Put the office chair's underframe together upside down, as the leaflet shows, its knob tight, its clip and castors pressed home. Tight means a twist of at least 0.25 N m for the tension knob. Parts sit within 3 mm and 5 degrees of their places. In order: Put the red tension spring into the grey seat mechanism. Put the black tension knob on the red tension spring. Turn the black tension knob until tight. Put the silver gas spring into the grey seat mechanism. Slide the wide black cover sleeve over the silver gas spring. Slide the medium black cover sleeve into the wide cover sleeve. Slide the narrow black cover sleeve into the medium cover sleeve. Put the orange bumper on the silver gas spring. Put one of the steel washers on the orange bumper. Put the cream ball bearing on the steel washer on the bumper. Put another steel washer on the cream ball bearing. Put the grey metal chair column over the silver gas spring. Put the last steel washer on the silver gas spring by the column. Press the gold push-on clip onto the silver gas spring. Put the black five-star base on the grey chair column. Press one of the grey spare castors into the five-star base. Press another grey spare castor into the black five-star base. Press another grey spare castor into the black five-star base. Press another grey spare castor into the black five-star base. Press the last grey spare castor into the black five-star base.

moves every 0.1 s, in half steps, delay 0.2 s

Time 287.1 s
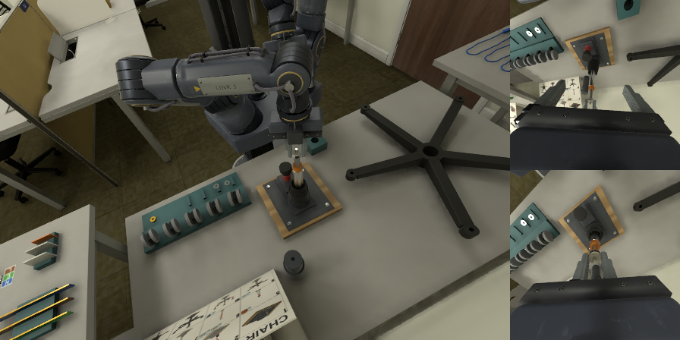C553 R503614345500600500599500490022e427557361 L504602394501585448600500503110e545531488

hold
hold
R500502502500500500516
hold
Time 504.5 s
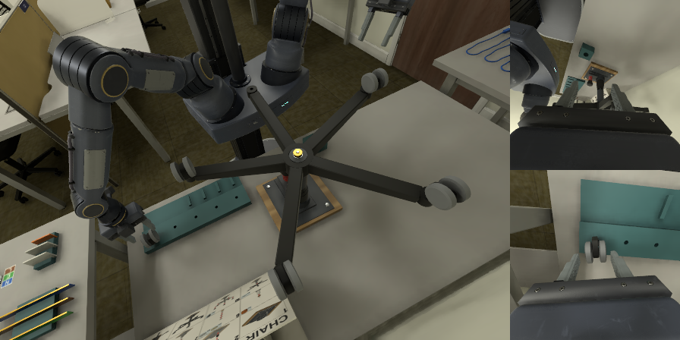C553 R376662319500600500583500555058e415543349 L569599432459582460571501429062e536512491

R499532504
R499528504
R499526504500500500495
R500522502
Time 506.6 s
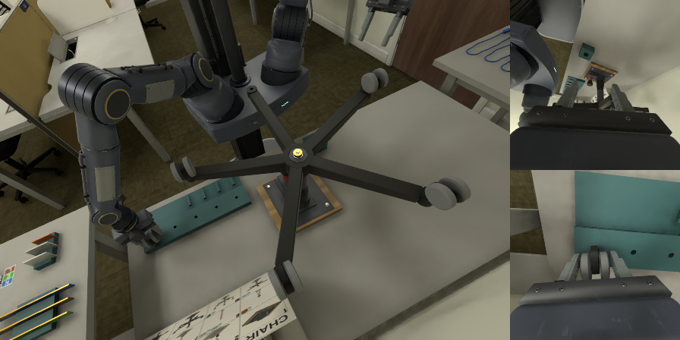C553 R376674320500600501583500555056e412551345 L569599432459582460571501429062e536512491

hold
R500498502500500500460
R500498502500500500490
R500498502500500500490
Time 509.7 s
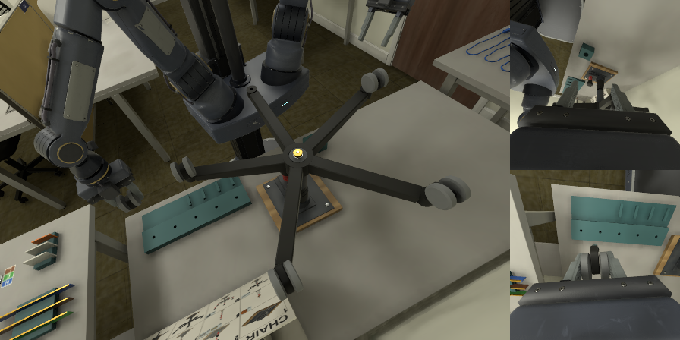C553 R390619329500600499584501554043e418512389 L569599432459582460571501429062e536511491

R525426539
R523420539500502502500
R535420543500502502500
R548428547500504500500
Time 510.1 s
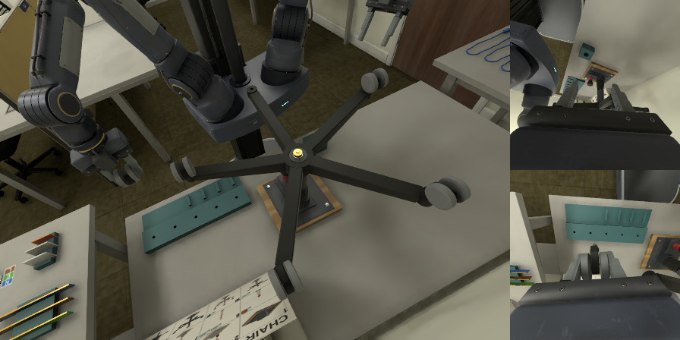C553 R397602338500600500585500553043e390517413 L569599432459582460571501429062e535511490

R559442554500504500500
R571456558502504500500
R577472559
R579484559502502498500
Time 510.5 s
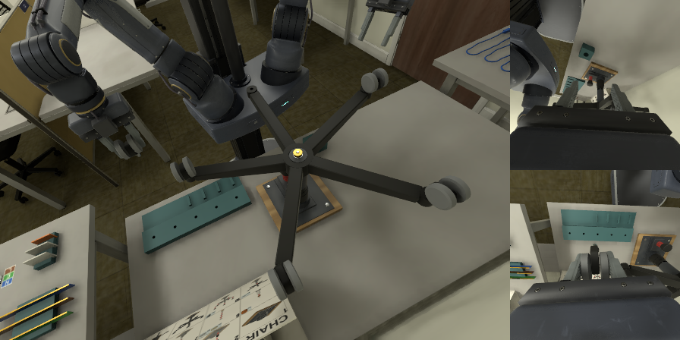C553 R408588348499600499586501551043e383521423 L569599432459582460571501429062e536511491

R576488561500504498500
R578490561
R579492559500502498500
R580492561502504498500e499500486
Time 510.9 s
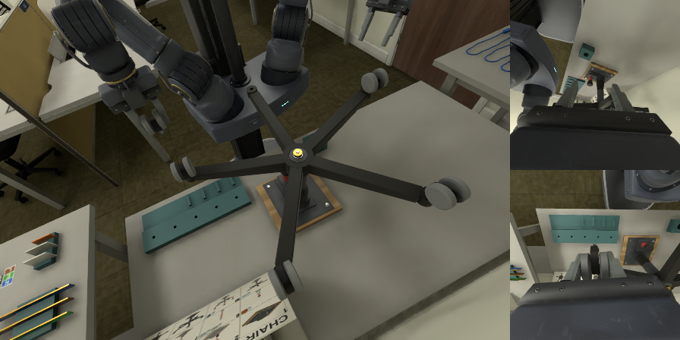C553 R424585361499600499588501548043e380523426 L569599432459582460571501429062e536511491

R578492563
R576494563502502500500
R574496562502504500500
R576500563502504498500
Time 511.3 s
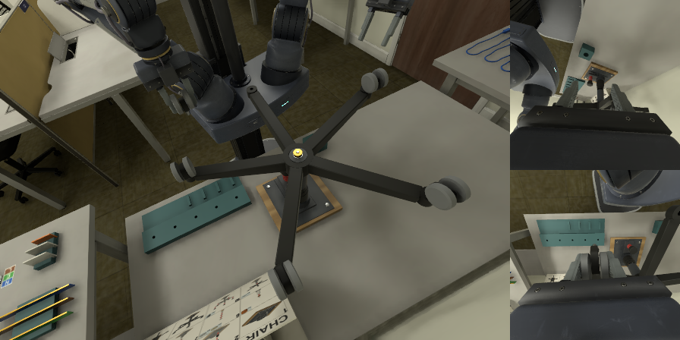C553 R441584373499600500589501546043e381523422 L569599432459582460571501429062e536512491

R572502560504502499500
R570504562504502499500
R568506561504502499500
R568510559504504501500
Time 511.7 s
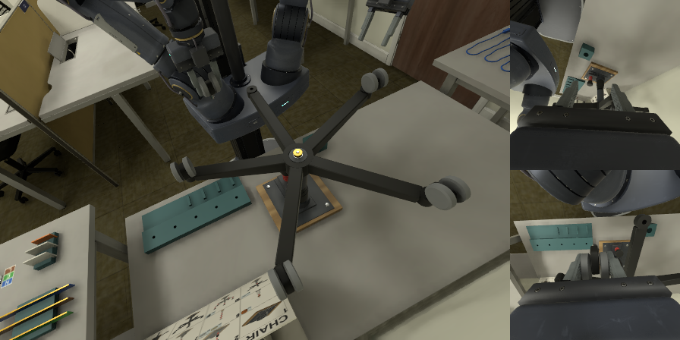C553 R456584386498600501590501544043e386519415 L569599432459582460571501429062e536512491

R568510559504504501500
R565514557504502499500
R558520551504502499500
R540526536
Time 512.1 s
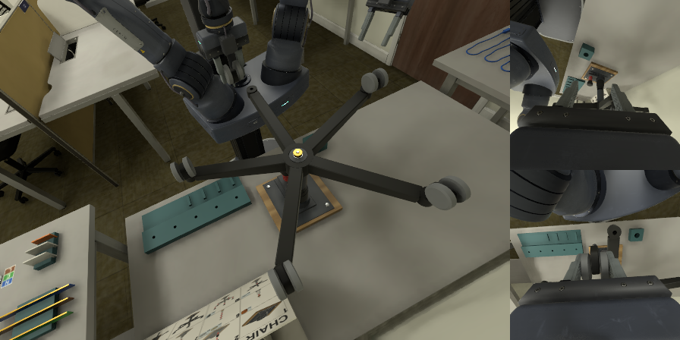C553 R470586398497600502591501541043e397514406 L569599432459582460571501429062e536512491

R519532516
R505528505502500498500
R500520502
R498508502
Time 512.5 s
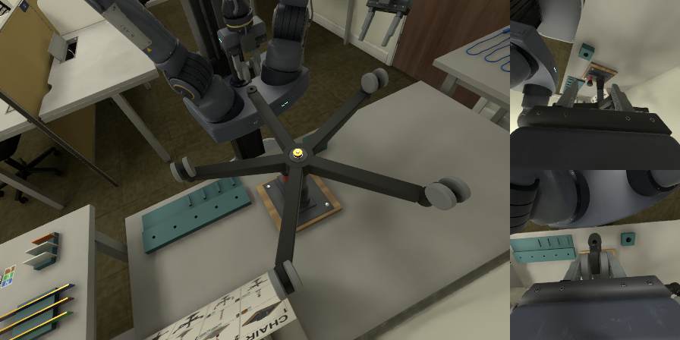C553 R477592404497600504591501541043e404512402 L570599432459582460571501429062e536512491

R498502502
hold
hold
hold
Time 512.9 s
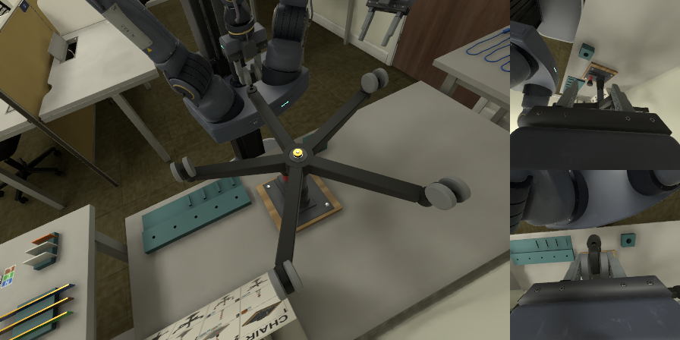C553 R477594404498600505591500541043e404512402 L569599432459582460571501429062e536512491

hold
R498500500
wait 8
R496500499
R494504501
R496506501
R498506502
R498506502
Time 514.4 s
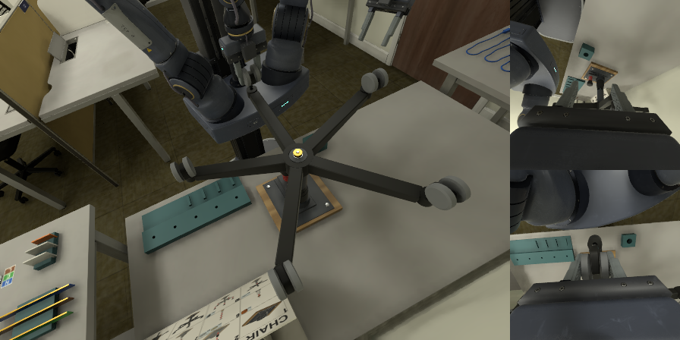C553 R477595404498600505591500541043e404512402 L569599432459582460571501429062e536512491

R498508502
R498510502
R498512502
R498512502
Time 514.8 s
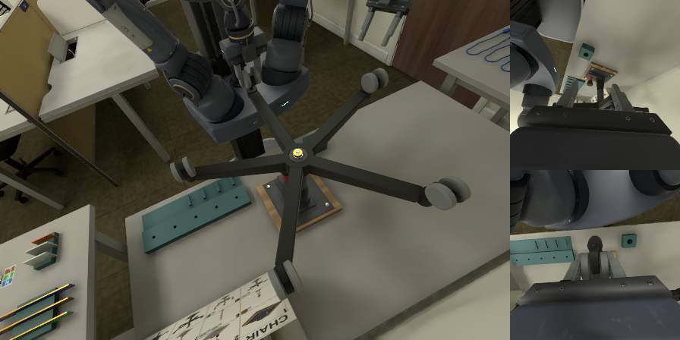C553 R477597404498600505591500541043e404512401 L569599432459582460571501429062e536512491

R499512504
R500512502
R498512502
hold
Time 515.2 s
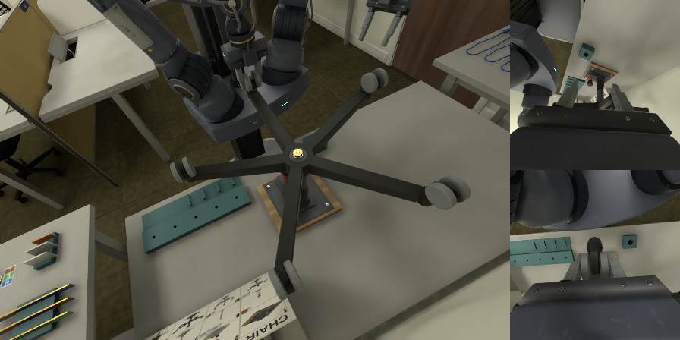C553 R477600404498600504591500541043e406512401 L569599432459582460571501429062e536512491

R498502502
hold
R498500500
R498500500
hold
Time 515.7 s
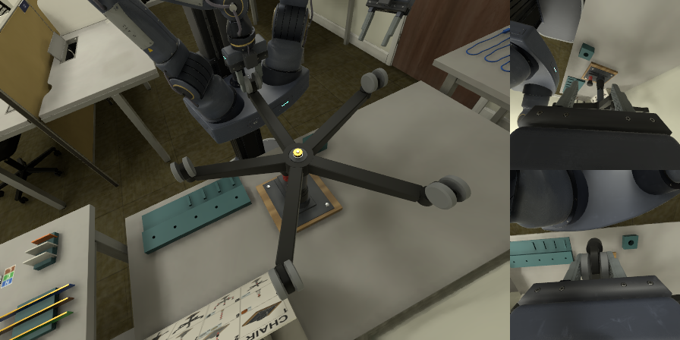C553 R477601404498600505591500541043e406512400 L569599432459582460571501429062e536512491

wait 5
R497502504498500500500
R497506506
R494510509496500499500
R492512511494500497500
R492516513494500497500
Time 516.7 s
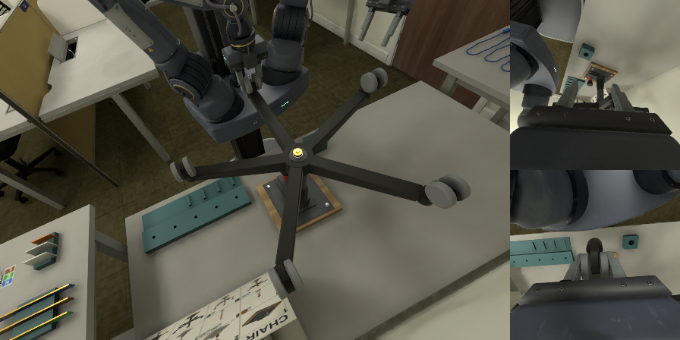C553 R477602405498600503591501541043e406512400 L569599432459582460571501429062e536512491

R493518515494500497500
R494518513492500497500
R494516513494498497500
R494514511
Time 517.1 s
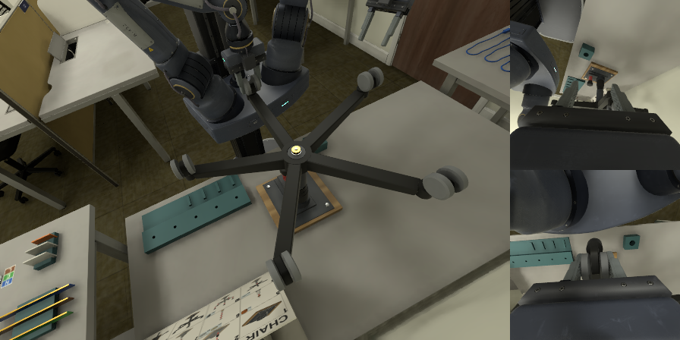C553 R475606408500600498591501540043e405512401 L569599432459582460571501429062e536511491

R496512509500500500500
R497510506
R498510502
R498514500
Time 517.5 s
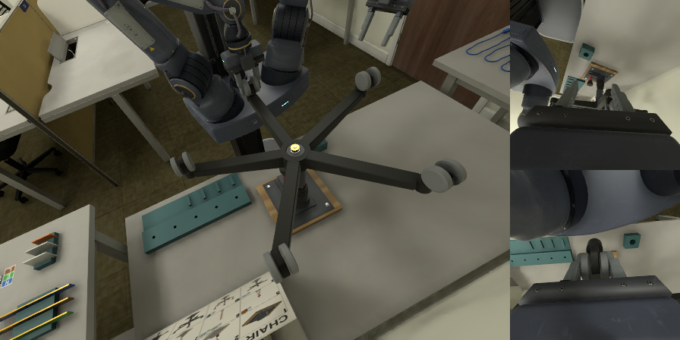C553 R475608410502600494592500540043e406512400 L569599432459582460571501429062e536512491

R498516500
R498516498
R498514498
R499516496
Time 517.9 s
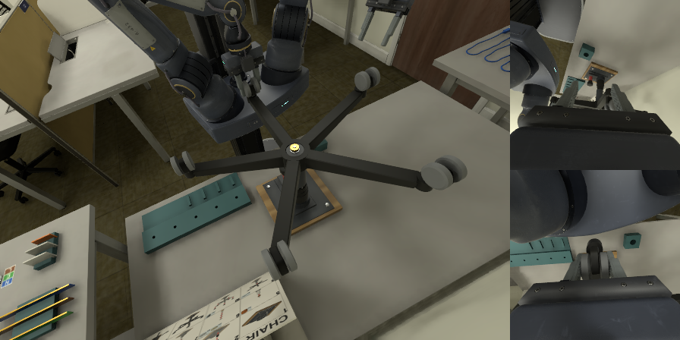C553 R475609410503600493591500541043e407512400 L569599432459582460571501429062e536511491

R499516496
hold
hold
hold
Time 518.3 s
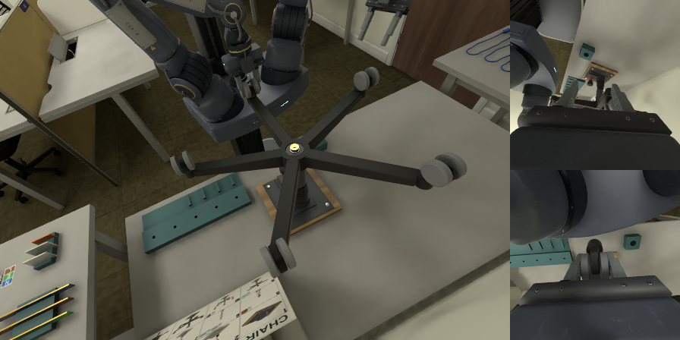C553 R474610410503600493591500541043e407512400 L569599432459582460571501429062e535511491

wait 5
R501506494
R501500494
R501494494
R501488496
R501486496504500503500
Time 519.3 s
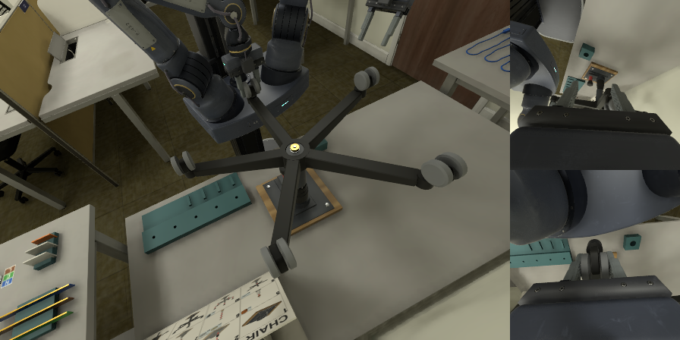C553 R475610410502600494591500541043e407512400 L569599432459582460571501429062e536512491

R501484492504500501500
R504482489504500501500
R507482485504500501500
R507480483504500503500
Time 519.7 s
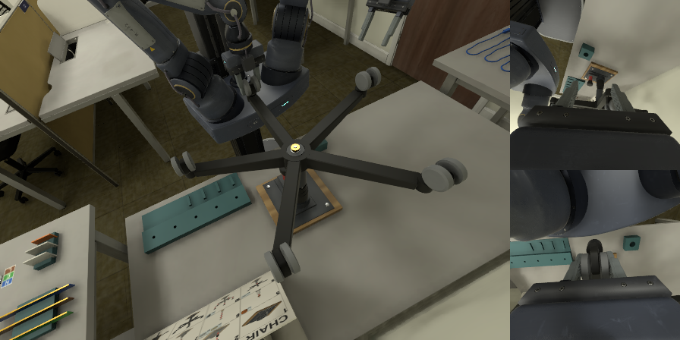C553 R475607409500600499591500541043e406512400 L569599432459582460571501429062e536512491

R507480483506500503500
R505482485504500501500
R504486487502500500500
R504488491502500500500
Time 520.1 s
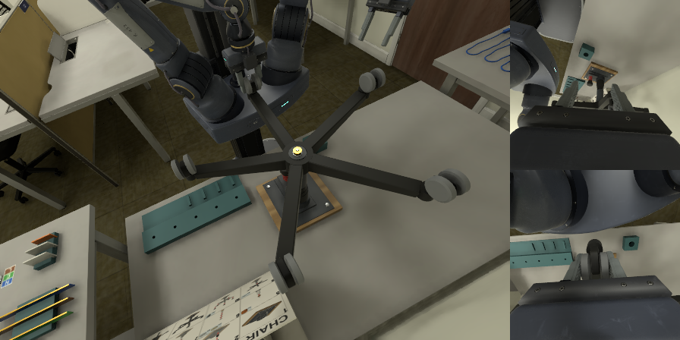C553 R477603406498600504591501541043e406512400 L569599432459582460571501429062e536512491

R501492494
R501496496
hold
hold
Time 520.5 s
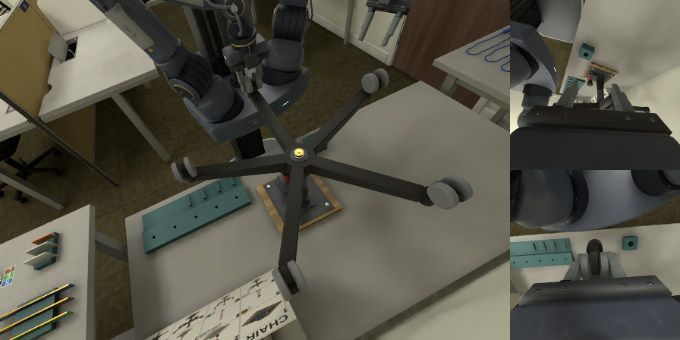C553 R477601404497600506591500541043e407512400 L569599432459582460571501429062e536512491

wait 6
R501496496498500500500
R503494494500500500500
R503494492
R503494492500500500500
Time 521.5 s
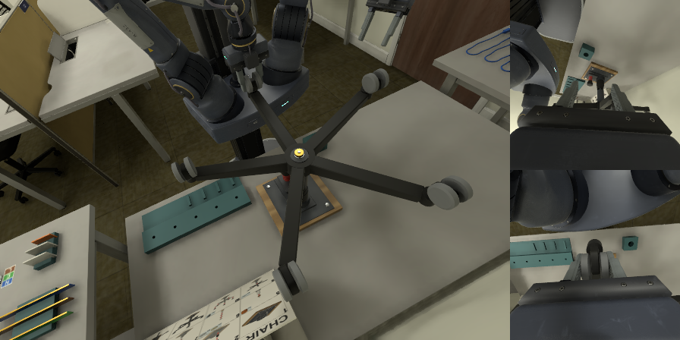C553 R477600404496600507591501541043e407512400 L569599432459582460571501429062e536512491

hold
hold
R501498494
hold
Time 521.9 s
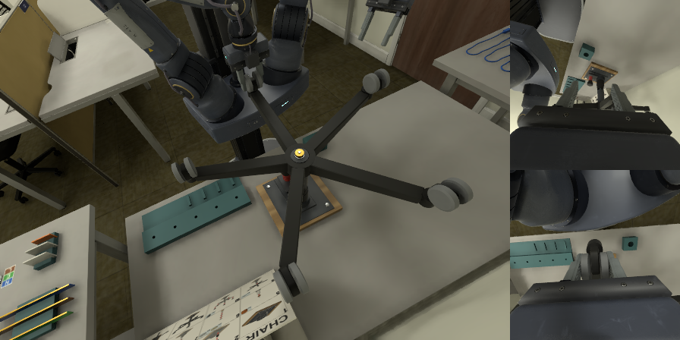C553 R477600404496600508591501541043e407512400 L569599432459582460571501429062e536512491

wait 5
R501502496496500497500
R498504500
R498508502494500497500
R495510505492500497500
